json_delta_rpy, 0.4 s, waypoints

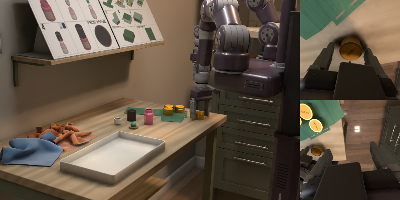R 448 -238 166, 0 1 -100, 28 -96 0, 94. L 333 -79 22, 0 0 -100, -30 -95 0, 76. Base. Camera -616 1535 560, 59 -77 -25, -79 -62 3

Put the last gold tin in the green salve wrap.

{"right": {"position": {"x": -0.2, "y": -0.1, "z": 0.0}}, "left": {"position": {"x": -0.1, "y": -0.2, "z": -2.8}, "rotation": {"roll": -0.2, "pitch": -0.2, "yaw": 0.0}}, "base": {"forward": 0.1, "left": -0.1, "turn_left": 0.0}}
